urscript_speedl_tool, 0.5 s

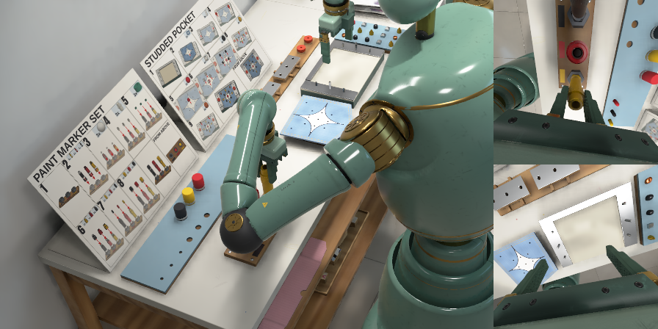R 112 1236 1710, 0 100 0, 58 0 81, 110. L -97 1262 1264, 1 100 0, -78 0 62, 28. Base. Camera 1379, -8 69 72, 99 11 0

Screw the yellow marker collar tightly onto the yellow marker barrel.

speedl(in_tool([0.000, 0.000, 0.000, 0.00, 0.00, 0.00]), a=5) # right
rq_move(0) # right
speedl(in_tool([0.000, 0.000, 0.000, 0.00, 0.01, 0.17]), a=5) # left
rq_move(201) # left
set_base([0.000, 0.000, 0.000])
